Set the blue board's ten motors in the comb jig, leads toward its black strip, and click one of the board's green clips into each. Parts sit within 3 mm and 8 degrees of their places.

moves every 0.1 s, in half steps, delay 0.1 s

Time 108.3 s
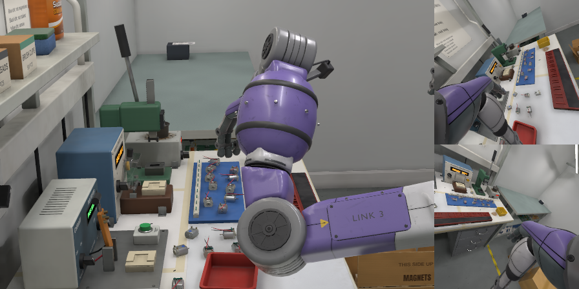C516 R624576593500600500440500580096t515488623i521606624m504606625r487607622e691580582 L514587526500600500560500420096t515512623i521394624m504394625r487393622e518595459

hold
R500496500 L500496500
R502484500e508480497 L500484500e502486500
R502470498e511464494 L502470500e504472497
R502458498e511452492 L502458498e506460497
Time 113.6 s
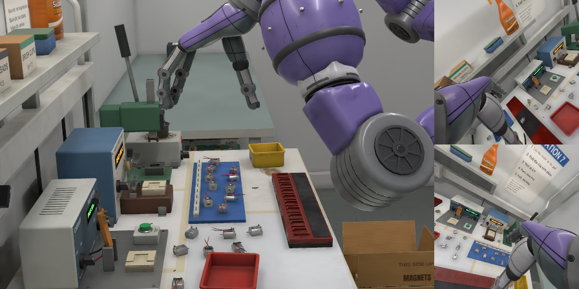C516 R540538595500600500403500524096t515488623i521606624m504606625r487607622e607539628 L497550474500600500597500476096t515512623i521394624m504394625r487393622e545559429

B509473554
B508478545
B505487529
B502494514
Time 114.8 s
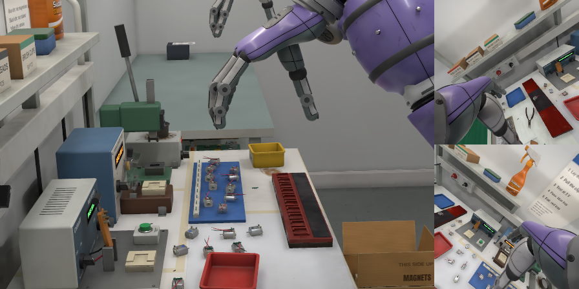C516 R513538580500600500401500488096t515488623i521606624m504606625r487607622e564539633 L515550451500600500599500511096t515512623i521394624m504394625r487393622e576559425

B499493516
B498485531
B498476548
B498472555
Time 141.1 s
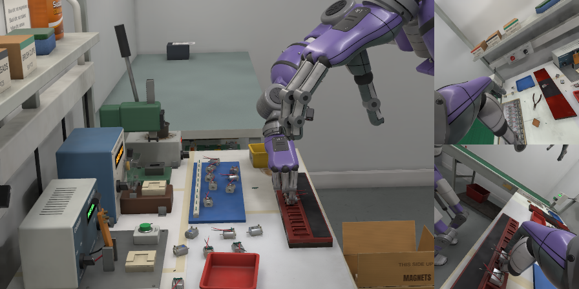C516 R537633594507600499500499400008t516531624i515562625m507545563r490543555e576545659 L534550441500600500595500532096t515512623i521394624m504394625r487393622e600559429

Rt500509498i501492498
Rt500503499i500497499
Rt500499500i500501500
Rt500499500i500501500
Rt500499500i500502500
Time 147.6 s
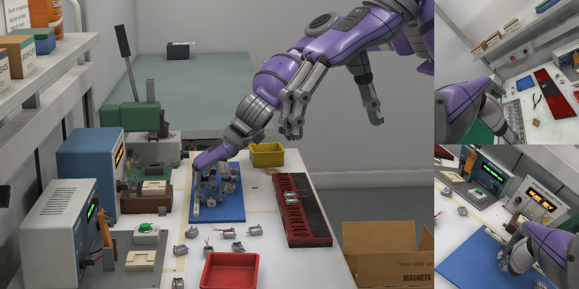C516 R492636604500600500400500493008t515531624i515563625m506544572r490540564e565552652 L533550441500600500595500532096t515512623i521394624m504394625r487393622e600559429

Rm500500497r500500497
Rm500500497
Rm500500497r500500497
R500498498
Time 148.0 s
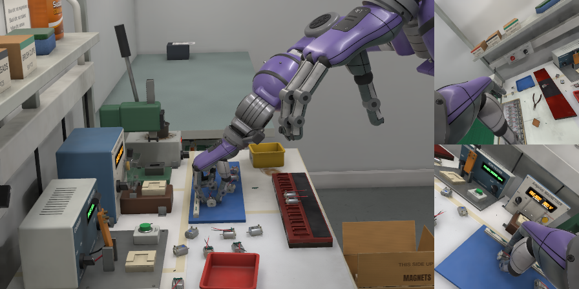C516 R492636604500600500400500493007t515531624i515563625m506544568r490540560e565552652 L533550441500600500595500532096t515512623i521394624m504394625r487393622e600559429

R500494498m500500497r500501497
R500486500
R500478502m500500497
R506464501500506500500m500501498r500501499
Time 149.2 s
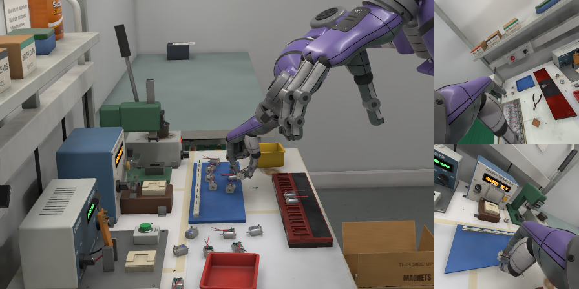C516 R513622608500600502421499561008t515531624i515563625m507545563r490542556e569549655 L533550441500600500595500532096t515512623i521394624m504394625r487393622e600559429

R579502512503582495500
R575506513505580495500e475516482
R577512513505580495500
R567518511504570497500
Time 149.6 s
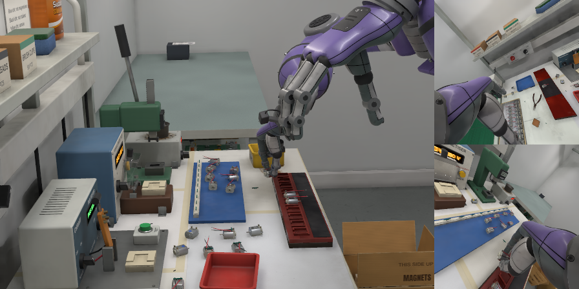C516 R529622611503600503467498594008t515531624i515563625m507545563r490542556e564552652 L533550441500600500595500532096t515512623i521394624m504394625r487393622e600559429

R548524508501550496500
R529526505501530496500
R513528502
R504526501
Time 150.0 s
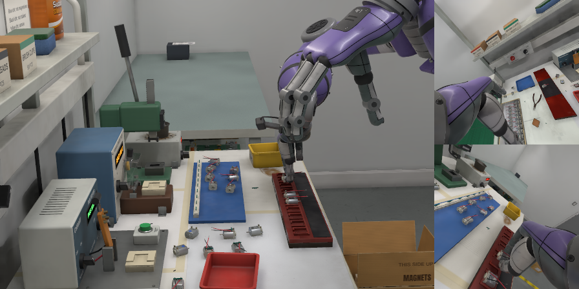C516 R538628613506600503498497600008t515531624i515563625m507545563r490542556e563556650 L533550441500600500595500532096t515512623i521394624m504394625r487393622e600559429

R500516500
R500508500
hold
hold
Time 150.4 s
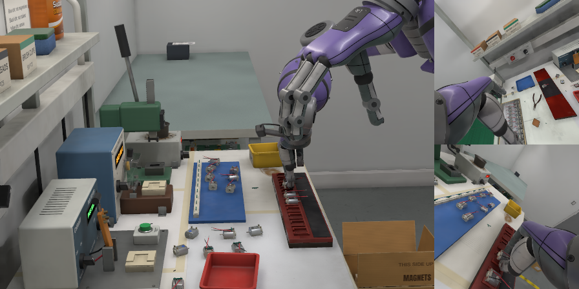C516 R538630613506600503497497600008t515531624i515563625m507545563r490542556e562557649 L533550441500600500595500532096t515512623i521394624m504394625r487393622e600559429

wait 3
R500506500
R500510500500502498500
R500512500
R498508500
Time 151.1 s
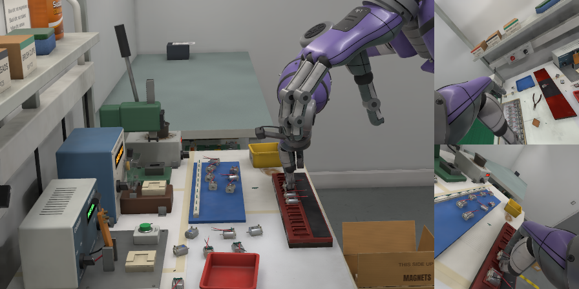C516 R538631613507600503498497600008t515531624i515563625m507545563r490542556e562557649 L534550441500600500595500532096t515512623i521394624m504394625r487393622e600559429

R496506501
R494502501
R496504499
R498504498
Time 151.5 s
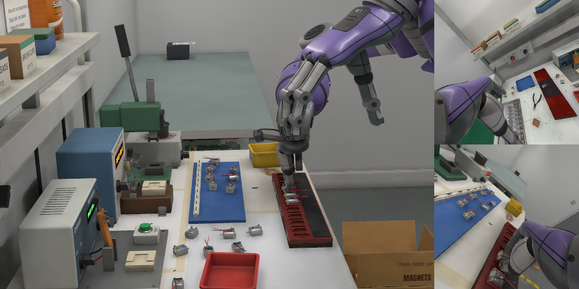C516 R537632613507600503498497600008t515531624i515563625m507545563r490542556e562558649 L534550441500600500595500532096t515512623i521394624m504394625r487393622e600559429

hold
Rt503510497m500500499r500501499
hold
hold
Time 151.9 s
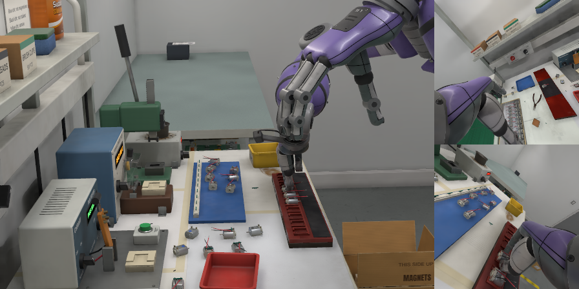C516 R537633613507600503498497600008t515531624i515563625m507545563r490543556e562558648 L534550441500600500595500532096t515512623i521394624m504394625r487393622e600559429

R498500502t501505499i501495499
Rt499500500i500499500m500500501r500499501
R498500502t500499500i500501500
R500498502t500499500
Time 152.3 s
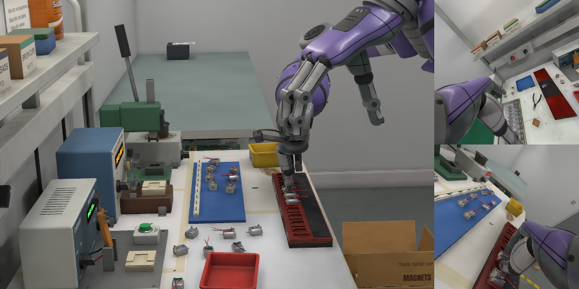C516 R537633613507600503498498600009t514530624i515564625m507545563r490543556e562558648 L534550441500600500595500532096t515512623i521394624m504394625r487393622e600559429

R500494502
R500488500
R500480500
R498474502500498500500t501499500i500501500m500498503r500499504
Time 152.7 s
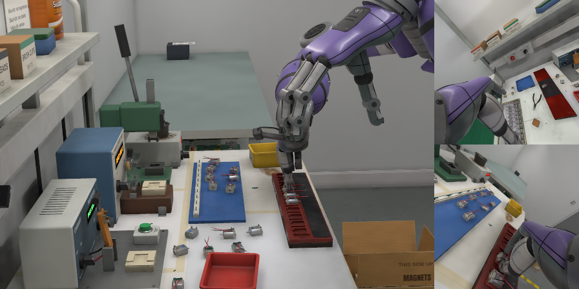C516 R537631613507600503498498600010t514530624i515564625m507545563r490542556e562557649 L533550441500600500595500532096t515512623i521394624m504394625r487393622e600559429

R490466512m500499503r500499505
R474464527500494502500t500498500i500502500m500499507r500499505
R450468551499490504500r500499505
R431478571497484505500r500499504
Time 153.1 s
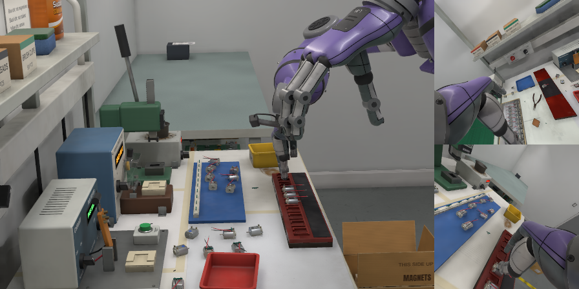C516 R534624617506600503495498600012t515528624i515566625m507543569r490541562e564554651 L534550441500600500595500532096t515512623i521394624m504394625r487393622e600559429

R419486583497482505500m500500502r500500503
R418496586499482504500m500500502
R416506586499482506500m499500502r500500501
R421514583497484507500m499500502
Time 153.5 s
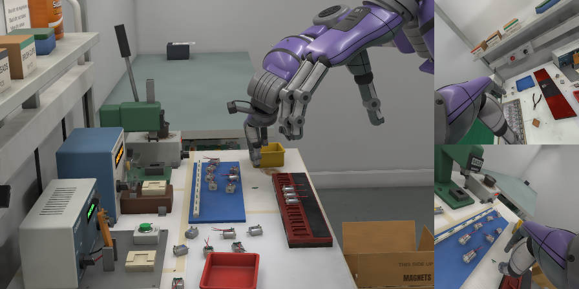C516 R514622636503600501482499598012t515528624i515566625m506543572r490540566e571547656 L534550441500600500595500532096t515512623i521394624m504394625r487393622e600559429

R440520563497488507500m500500502
R461526541499490504500
R481528518
R493526505
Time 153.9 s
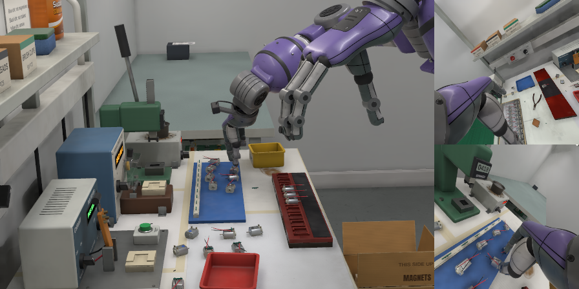C516 R506626645501600500475500597012t515528624i515566625m506543574r490540566e571547656 L534550441500600500595500532096t515512623i521394624m504394625r487393622e600559429

R500518500
R502512500
hold
hold
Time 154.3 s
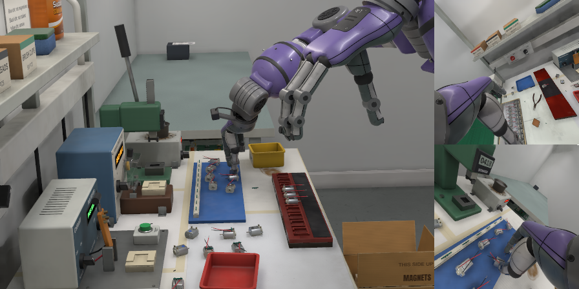C516 R505630645500600500475500597012t515528624i515566625m507543574r490540566e570549655 L534550441500600500595500532096t515512623i521394624m504394625r487393622e600559429

hold
R500508498500496500500
R502514498500494500500
hold
R502504500
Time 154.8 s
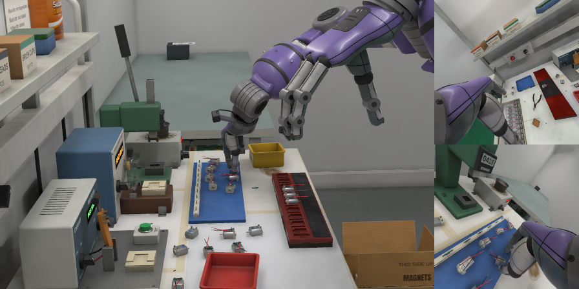C516 R505631645500600500472500596012t515528624i515566625m507543574r490540566e570549655 L533550441500600500595500532096t515512623i521394624m504394625r487393622e600559429

hold
hold
hold
R500512500
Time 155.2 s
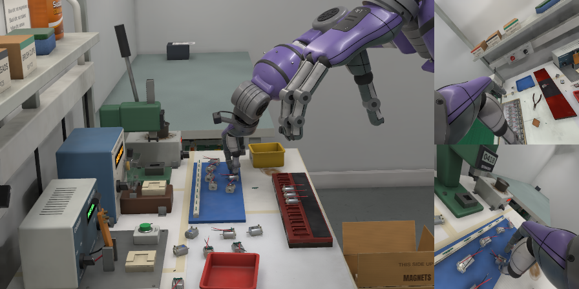C516 R506632645500600500472500596012t515528624i515566625m507543574r490540566e570549655 L534550441500600500595500532096t515512623i521394624m504394625r487393622e600559429

R500524500
R500526500
R500518502
hold
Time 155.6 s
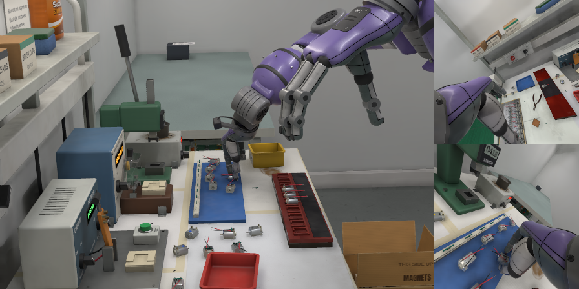C516 R506635645500600500472500596012t515528624i515566625m507543574r490540566e569551655 L533550441500600500595500532096t515512623i521394624m504394625r487393622e600559429

hold
hold
Rt500500501
Rt500499500i500497500
Rt500499500
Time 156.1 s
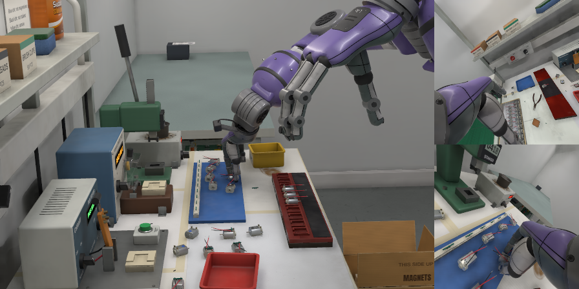C516 R506636645500600500472500596013t515527624i515566625m507543574r490540566e569551655 L533550441500600500595500532096t515512623i521394624m504394625r487393622e600559429

Ri500496500
Ri500496500
Ri500496500
Ri500496500
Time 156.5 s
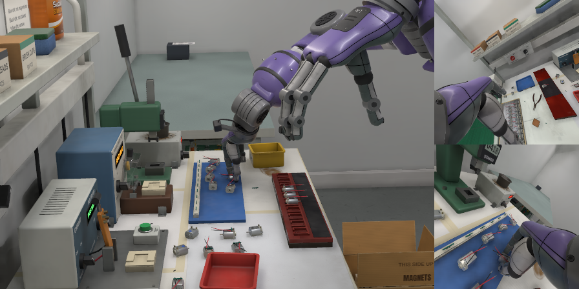C516 R506636645500600500472500596012t515526624i516561625m507543574r490540566e569551655 L533550441500600500595500532096t515512623i521394624m504394625r487393622e600559429

Ri500496500
Rt500502500i500499500
Rt501507499i501495498m500500499r500500499
Rt501512498i501491497m500500497r500500497
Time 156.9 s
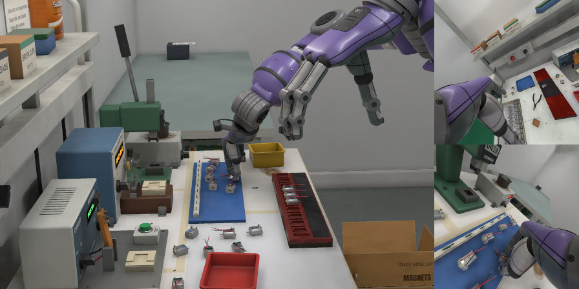C516 R506636645500600500472500596011t515526624i516560626m507543574r490540566e569551655 L534550441500600500595500532096t515512623i521394624m504394625r487393622e600559429

Rt501512497i501490496
Rt501512497i502489496m500500497r500500497
Rm500500497r500500497
Rm500500497
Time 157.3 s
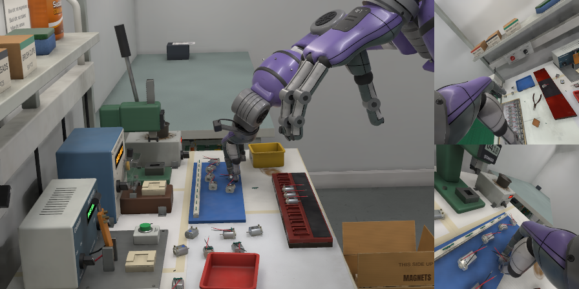C516 R506636645500600500472500596009t515528624i516559625m507543571r490540562e569551655 L534550441500600500595500532096t515512623i521394624m504394625r487393622e600559429

Rm500500497r500500497
R500498500
R500496500m500500497r500501497
R498488500
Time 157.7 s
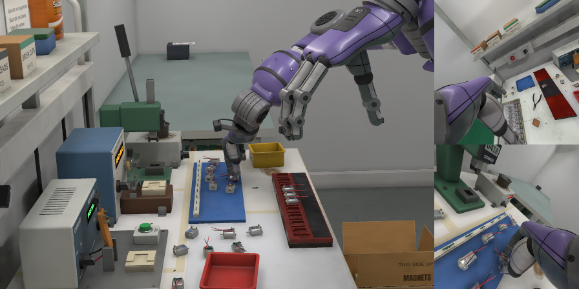C516 R506636645500600500472500596009t515528624i516559625m507544567r490541558e569551655 L533550441500600500595500532096t515512623i521394624m504394625r487393622e600559429

R500478500m500500497r500501498
R503462493500492502500
R507446484500480502500
R515444469500458500500m500501499r500502499
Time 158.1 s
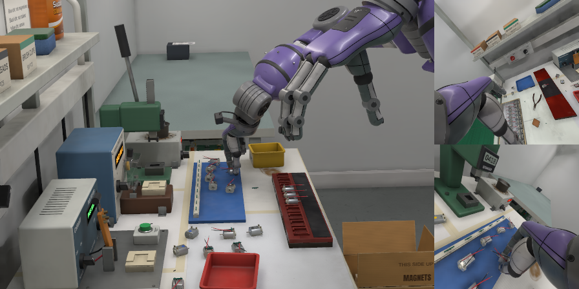C516 R506629643499600500466500594009t515528624i516559625m507544564r490542556e572547657 L533550441500600500595500532096t515512623i521394624m504394625r487393622e600559429

R526454451500432500500
R534472437498416500500e559456524 Le500500500
R537486431498408500500
R537498431496408501500
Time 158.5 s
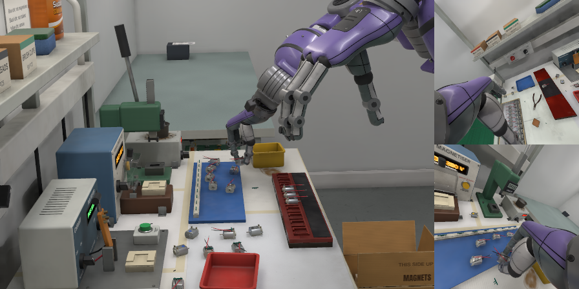C516 R512622632499600500422499563009t515528624i516559625m507545563r490543556e583539661 L534550441500600500595500532096t515512623i521394624m504394625r487393622e600559429

R539502430496406501500
R537502431496408501500
R537502431496408501500
R537502431496406499500
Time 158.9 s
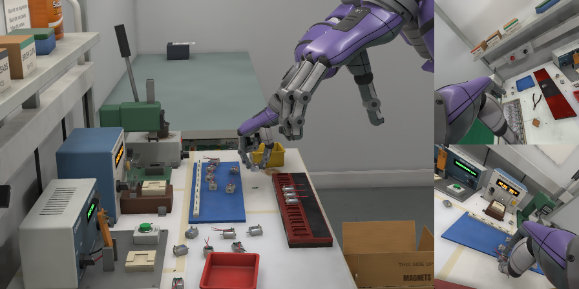C516 R519622619499600498401499510009t515528624i516559625m507545563r490543556e589533662 L534550441500600500595500532096t515512623i521394624m504394625r487393622e600559429

R535500433496406499500
R530500440498416498500e485478495
R522500451498436500500
R517502460496448499500
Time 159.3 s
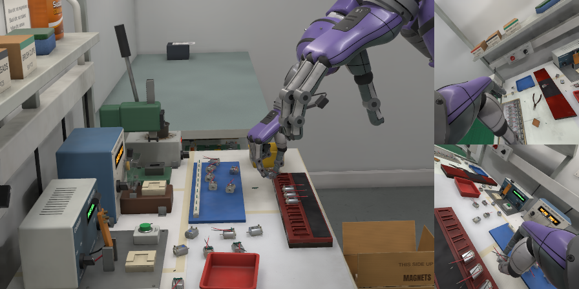C516 R526622605502600497415500447009t515528624i516559625m507545563r490543556e588528661 L533550441500600500595500532096t515512623i521394624m504394625r487393622e600559429

R518502464498452498500
R516502467498456498500e463478484
R515502469498458500500e474498490
R511500472498462500500
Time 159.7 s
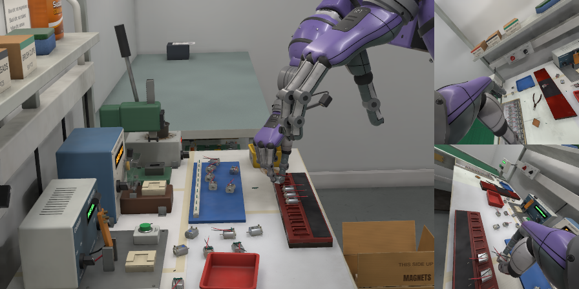C516 R530622599503600497436500423009t515528624i516559625m507545563r490543556e581524658 L533550441500600500595500532096t515512623i521394624m504394625r487393622e600559429

R515500469500460498500
R517500469500458498500
R521506458500444498500
R528512442498426498500
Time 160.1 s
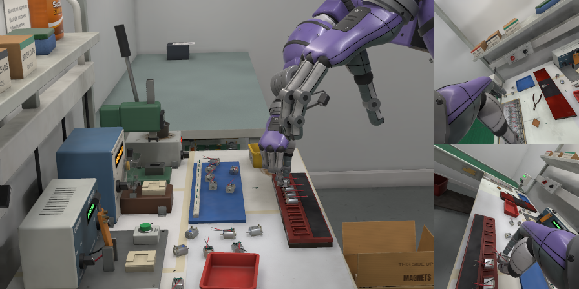C516 R534622592505600498465500406009t515528624i516559625m507545563r490543556e579532659 L534550441500600500595500532096t515512623i521394624m504394625r487393622e600559429

R525518447498432498500
R518522462500450498500t502512497i501490497m500501499
R509526482500474500500
R505528493500490500500
